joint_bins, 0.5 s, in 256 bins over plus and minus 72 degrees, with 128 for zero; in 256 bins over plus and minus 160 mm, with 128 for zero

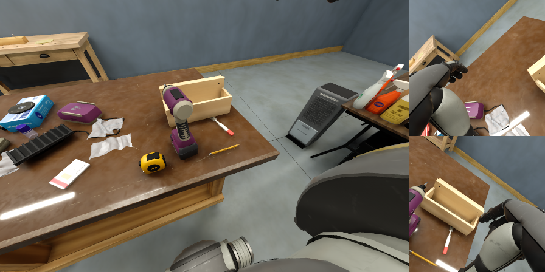R joints 29 121 27 120 -59 76 -133, 416 -264 1324, -2 14 -99, 100 -4 -3, 61, tips 13 -11 103, 13 89 104, 5 37 62, -9 33 56, -18 32 50. L joints 118 22 -55 85 65 -112 51, 616 75 1334, 0 0 -100, -100 0 0, 81, tips 12 31 89, 18 -110 89, 3 -111 91, -11 -111 87, -25 -104 71. Torso joints 230. Camera 199 -28 1328, 63 -24 -74, -36 -93 0

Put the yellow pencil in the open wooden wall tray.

132 121 115 132 147 105 163 191 128 128 128 128 128 128 128 128 128 128 128 128 128 128 128 128 128 128 128 128 128 128 255 128 128 128 128 128 128 128 128 128 128 128 128 128 128 128 128
